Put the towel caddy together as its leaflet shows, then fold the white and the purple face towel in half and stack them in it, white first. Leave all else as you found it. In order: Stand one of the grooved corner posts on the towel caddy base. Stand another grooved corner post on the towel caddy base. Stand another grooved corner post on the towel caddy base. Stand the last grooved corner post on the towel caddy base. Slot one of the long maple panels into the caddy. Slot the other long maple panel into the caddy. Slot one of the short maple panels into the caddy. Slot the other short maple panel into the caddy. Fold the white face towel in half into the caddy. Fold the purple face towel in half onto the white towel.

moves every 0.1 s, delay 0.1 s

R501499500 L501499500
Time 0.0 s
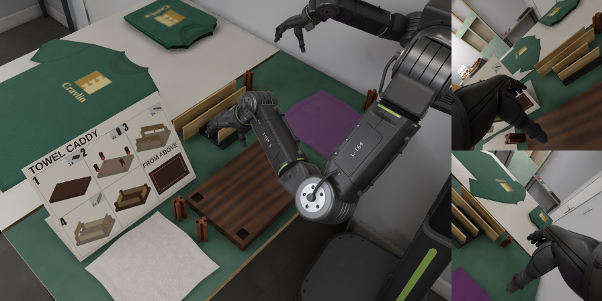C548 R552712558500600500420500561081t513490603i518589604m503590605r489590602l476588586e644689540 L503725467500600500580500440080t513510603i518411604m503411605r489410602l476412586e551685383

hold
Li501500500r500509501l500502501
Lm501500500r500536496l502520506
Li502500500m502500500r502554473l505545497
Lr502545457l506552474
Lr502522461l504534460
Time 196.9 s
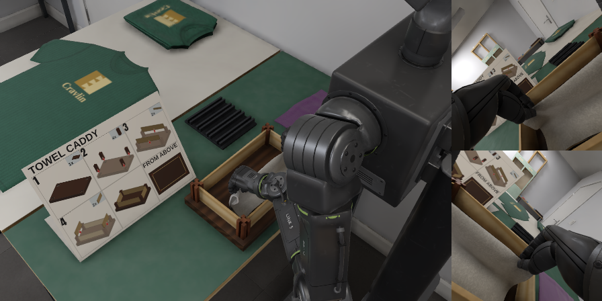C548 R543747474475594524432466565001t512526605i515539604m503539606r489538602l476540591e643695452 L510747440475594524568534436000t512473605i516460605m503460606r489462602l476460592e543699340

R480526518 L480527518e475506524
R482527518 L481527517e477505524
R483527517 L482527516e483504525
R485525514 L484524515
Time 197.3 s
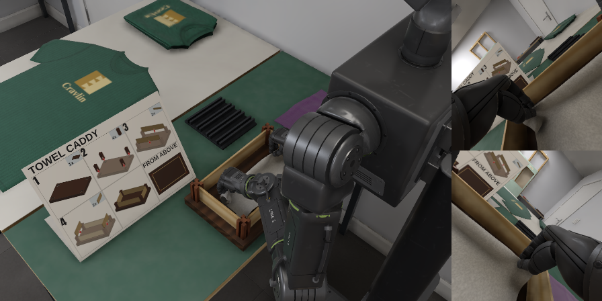C548 R535756481475594524432466565001t512526605i515539604m503539606r489538602l476540591e633698454 L502757447475594524568534435000t512473605i516460605m503460606r489462602l476460592e534702348

R487520511 L487519512r500499500
R493512507t502514496i502495498m501499498r500504501l499503501 L493511507t501488496i501504498m501501498r500496501l500497500
Rt501506499i503505501m500508500r500507500l499510501 Lt501495498i502494500m500492499r500493500l500493500
Rt501500500i502510501m500515501r499514501l500515501 L500501499t500501500i501488501m500487500r500485501l500487500
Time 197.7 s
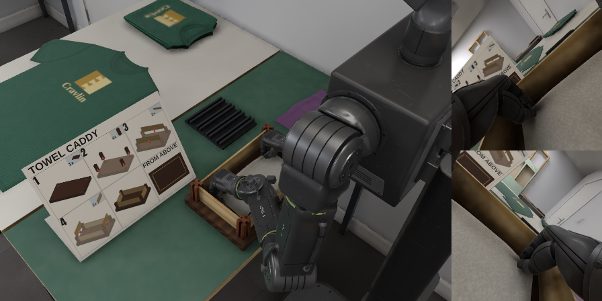C548 R530764486475594524432466565001t512526605i515539604m503540606r489539602l476540591e626700454 L497764451475594524568534435000t512473605i516460605m503460606r489461602l476459592e532703356

R500500499i501513501m501512500r500511500l501511500 Lt500503500i500487500m500488499r500489500l500488500
Rt500498500i501514499m501507499r501508500 Li500490500m500492500r500492500l500492500
Rt500497500i501509500r501504500l501503499 Lt500504501i500496500m500497500r500497500l501496500
Ri500503500m500500499 Li500500501
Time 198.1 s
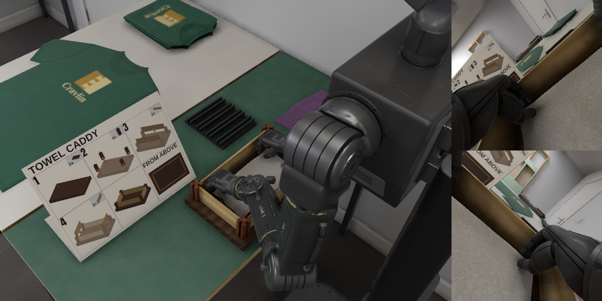C548 R530764486475594524432466565013t512527605i517551605m503553606r489552602l476553592e625700454 L497764451476594524568534435013t513473604i517447605m503447605r489448602l476446592e532703356

R501499499r500501500 L501498499t500503501i500501500r500499500l500499500
R501492499i500498500 L501491499t499503501
R502482498500500499500t501495500i500502500m500503500r500503500l500503500 L502482498t499506500i500498500m500498500r500497500l500498500
R505467495498500497500t501489499i500508500m500508500r500509500l500509500 L505468494497500498500t499511500i500492500m500493500r500492500l500492500
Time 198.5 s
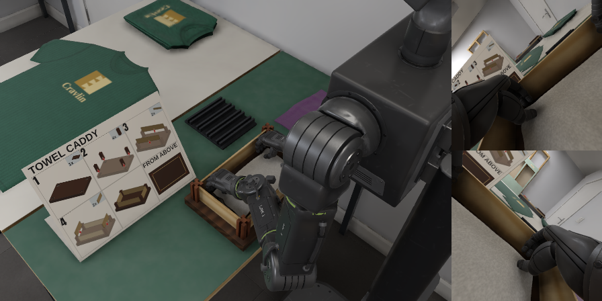C548 R530764486475594524432466565015t512526604i518554605m503553605r490554602l477555591e626700454 L497764451476594524568534435015t513475605i517447605m503446605r489447602l477445592e532703356

R510457491495500495500t500491500i500509500m500509500r500509500 L509458491495500495500t500509499i500491500m500491500r500491500l500491500e493497483
R514452487492500492500 L514452487492500492500t501505500e491496483
R515454485491500490500 L516454485491500490500e491497487
R513462486492500491500l500501500 L515462487492501491500
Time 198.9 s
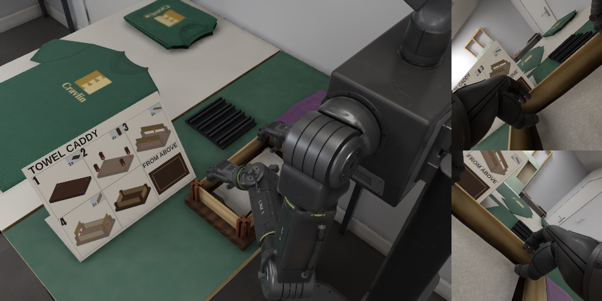C548 R533751484480596519430472566033t513516604i518562605m503562605r490562602l477564591e632697459 L499751449480596519570528434033t512484604i518438605m503438605r489438602l477436592e530702350

R510472489494500493500 L511472490494501493500
R506484493496500496500t500501500 L506484494496500496500
R503492497
hold
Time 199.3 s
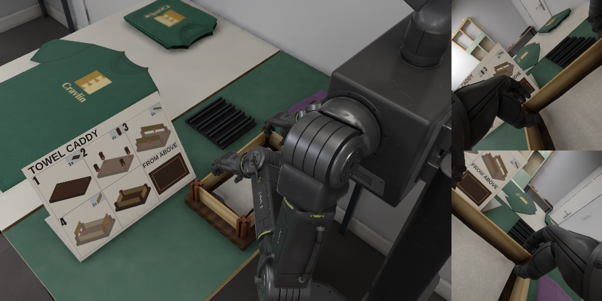C548 R537740479489599511429484568035t513515604i518563605m503563605r490563602l477565591e634695462 L504740445489599511572516432034t513484605i518437605m503437605r489437602l477436592e528701348

hold
hold
Re500501497 L501499499
Re500505483
Re499509469
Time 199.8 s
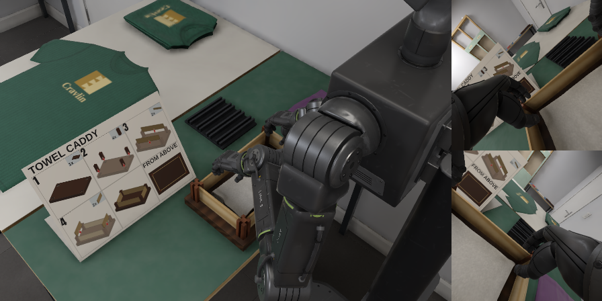C548 R537739479489599510428485568034t513516604i518563605m503563605r490563602l477565591e635695463 L504740445489599510572515432034t513484605i518437605m503437605r489437602l477436592e528701348

Re498511461
hold
Re498504484
hold
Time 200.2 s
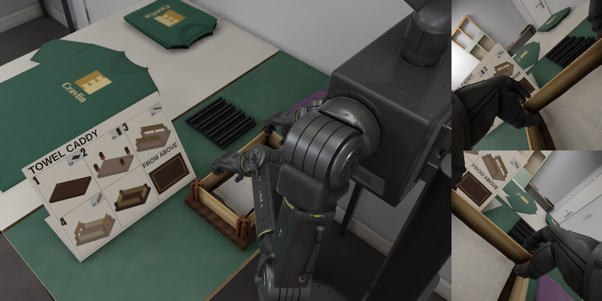C548 R537739479489599510428485568034t513516604i518563605m503563605r490563602l477565591e634698452 L504739444489599511572515432034t513484605i518437605m503437605r489437602l477436592e528701348

hold
hold
hold
B500499499
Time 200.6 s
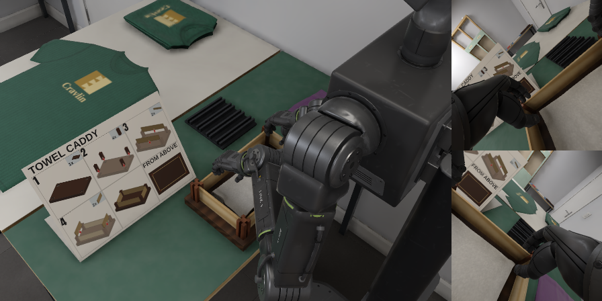C548 R537739479489599510428485568034t513516604i518563605m503563605r490563602l477565591e634699451 L504739445489599511572515432034t513484605i518437605m503437605r489437602l477436592e528701348

B499493492
B498482478
B496469463
B494457450
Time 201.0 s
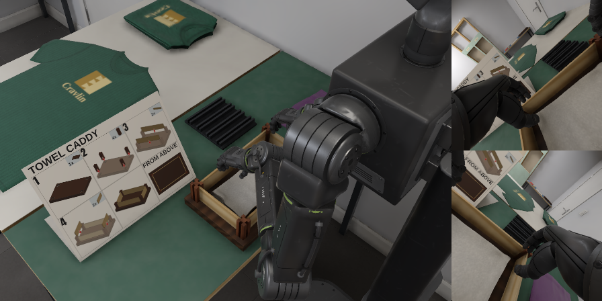C548 R544739483490599511431485571034t513516604i518563605m503563605r490563602l477565591e639699451 L509740450490599511569515429034t513484605i518437605m503437605r489437602l477436592e530701352

B492449440
B491444434
B491444433
B492446437
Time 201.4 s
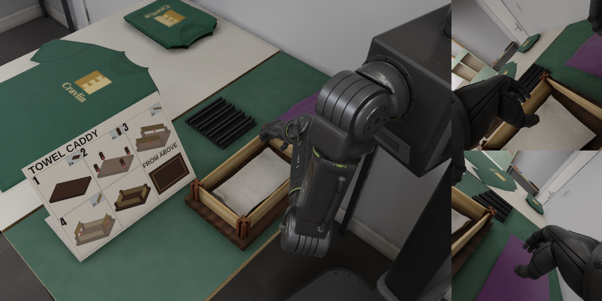C548 R582740504492599512446485583034t513516604i518563605m503563605r490563602l477565591e666698453 L542739477492599512555515418034t513484605i518437605m503437605r489437602l477436592e542701374

B493452443
B494461454
B496473467
B498485483
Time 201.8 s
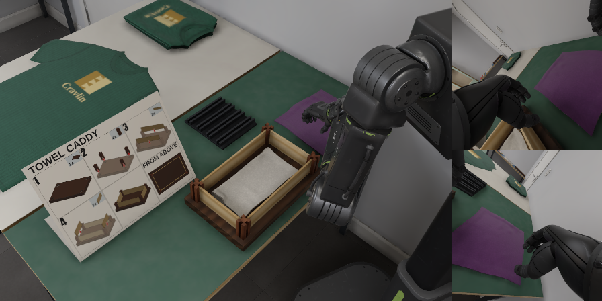C548 R617740514493599513459485590034t513516604i518563605m503563605r490563602l477565591e693699451 L573739494494599514541515410034t513484605i518437605m503437605r489437602l477436592e557701393

hold
hold
hold
hold
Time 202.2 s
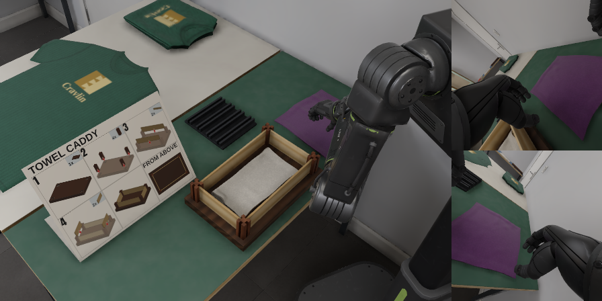C548 R619739514494599514461485591034t513516604i518563605m503563605r490563602l477565591e697699450 L575740495494599514540515409034t513484605i518437605m503437605r489437602l477436592e560701396

hold
hold
hold
hold
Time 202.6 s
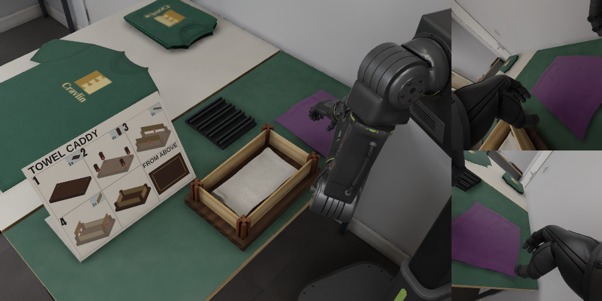C548 R620739514494599514461485591034t513516604i518563605m503563605r490563602l477565591e698699450 L576739495494599514540515409034t513484605i518437605m503437605r489437602l477436592e560701397

R499500500
R497503506499498500500
R495507515499496499500 L500500500
R490514528498493498500 L499505506499497499500
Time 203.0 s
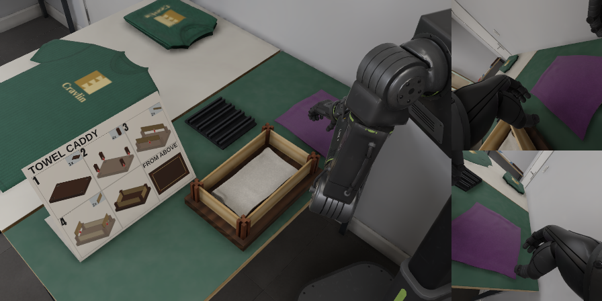C548 R619740515494599513460486590034t513516604i518563605m503563605r490563602l477565591e698699451 L576739495494599514540515409034t513484605i518437605m503437605r489437602l477436592e560701397

R486519538497490498500 L497511514498494499500
R483523547496488498500 L494520526496490498500
R482525551495487497500 L492527535495487497500
R482526552495487497500 L491533541494484496500
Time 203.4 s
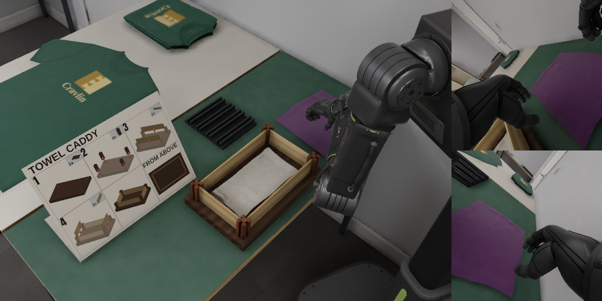C548 R614748529496600508449491585034t513516604i518563605m503563605r490563602l477565591e693698463 L574744501495599510547511413034t513484605i518437605m503437605r489437602l477436592e563702402

R482528549496487498500 L492538541494483496500e519498555
R486535541497490498500 L493544533496486497500e507494552
R489541530498493499500 L495547524497490498500e502492544
R494541517 L496544512
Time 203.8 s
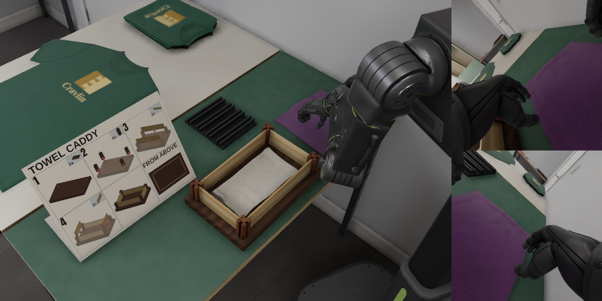C548 R608759545498600502437497577034t513516604i518563605m503563605r490563602l477565591e683695481 L572759515498600503563503422034t513484605i518437605m503437605r489437602l477436592e570702420

R497536506 L498537504
R500526500 L499527499
R500518498 L500518499
R500511499 L500511499
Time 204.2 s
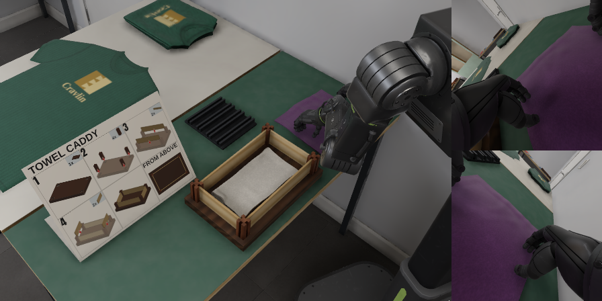C548 R607771548498600502435498576034t513516604i518563605m503563605r490563602l477565591e673693485 L571771517499600502565502424034t513484605i518437605m503437605r489437602l477436592e571700429

R500508499 L500507499
R499504499 L500504499
R499502499 L500503499
hold
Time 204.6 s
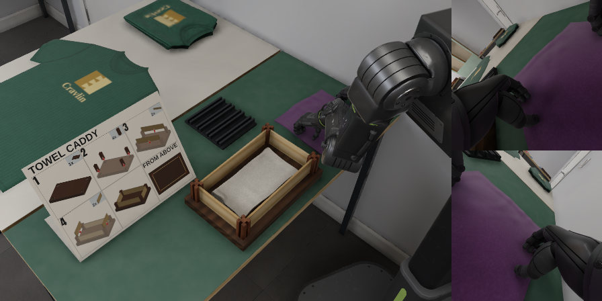C548 R607774548498600502435497576034t512516604i518563605m503563605r490563602l477565591e670693486 L571774517499600502565502424034t513484605i518437605m503437605r489437602l477436592e571700430

hold
R500502499
hold
Lm501500500
Rt501503500i500498500m500498500r500497500l500496500 Lt500496500i500502500m501503500r500503500l500503500
Rt500505500i500495500m500496500r500495500l500494500 Lt500494500i500505500m500505500r500505500l500505500
Rr500495500 Lr500505500
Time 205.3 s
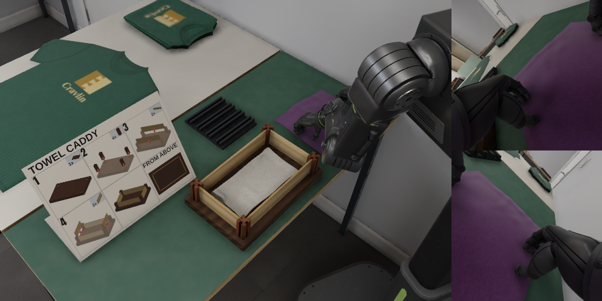C548 R607774548498600502435497576034t512516604i518562605m503562605r490562602l477563592e670693486 L571774517499600502565502424033t513484605i517438605m504438605r489439602l477437592e571700431

Ri500495500m500495500r500495500l500495500 Lt500493500i500505500m500505500r500505500l500505500
Rt501506500i500495500m500495500r500495500l500495500 Lt500498500i500505500m500505500r500505500l500505500
Ri500495500m500495500r500495500l500495500 Li500505500m500505500r500505500l500505500
Rt501502500i500494500m500495500r500495500l500495500 Li500506500m500506500r500505500l500505500
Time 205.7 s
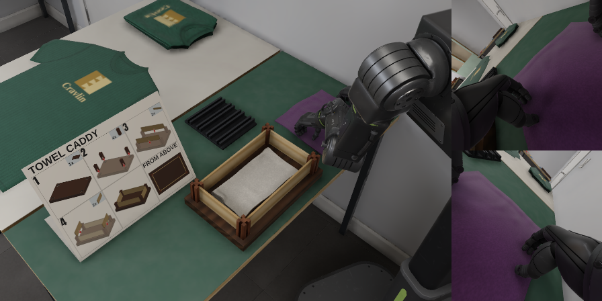C548 R607774548498600502435497576029t512516605i518557606m503558605r490555602l477556592e670693486 L571774517499600502565502424028t512484605i517443606m503443606r489445602l476443592e571700431

Ri500494500m500495500r500495500l500495500 Li500506500m500506500r500505500l500506500
Ri500493500m500494500r500495500l500495500 Li500506499m500506499r500505500l500505500
Ri500492499m500494499r500495500l500495500 Li500507499m500507499r500505500l501506500
Ri500491499m500494499r500495500l500495500 Li500507499m500507499r500505500l501506500
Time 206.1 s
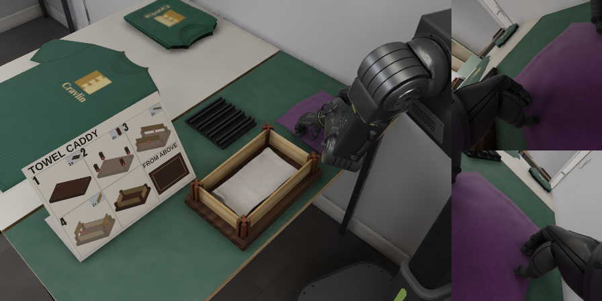C548 R607774548498600502435497576025t512515605i518553606m503553606r490549602l477550592e670693486 L571774517499600502565502424025t512485605i517448606m503447606r489451602l476450592e571700431

Ri500491499m500494499r500495500l500495500 Li500505500m500506499r500506500l500506500
Rm500495500r500494500l500495500 Li500505500m500506499r500506500l500506500
Ri500492499m500495500r500494500l501495500 Li500506500m500506500r500506500l500506500
Ri500491498m500495500r500494500l501495500 Li500507499m500505500r500505500
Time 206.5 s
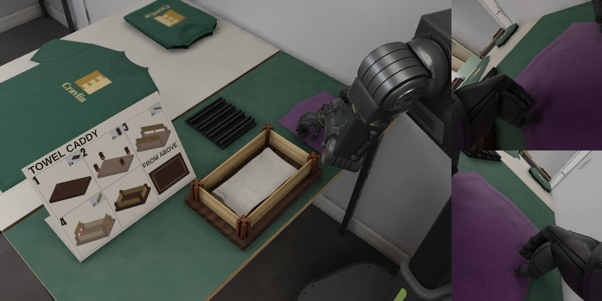C548 R607774548498600502435497576019t512515605i518547606m503548606r489543603l476544592e670693486 L571774517499600502565502424019t512484605i517453606m503453605r489458603l476457592e571700431

Rm500494500 Li500508498m500506499
Rm500494499 L500503498t501490499i500504499m500503499
Rm500493499 Lt501483497i500506498m500504498
Rt501512498i499496498m500497498 Lt502478495i499507497m501505497
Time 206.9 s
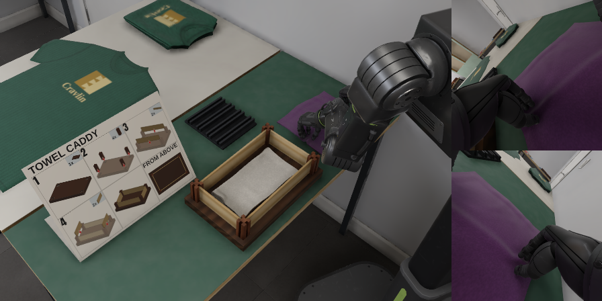C548 R607774548498600502435497576014t512515605i518540605m503543606r489538603l477540592e670693486 L571774517499600502565502424015t512484605i518459605m503455606r489462603l477460592e571700431

Rt502518497i499494498m501497498 Lt502477494i499508496m501506497
Rt502523495i499492496m501496497 Lt502482495i499507497m501506498
hold
R501501499i498494497 L499501499
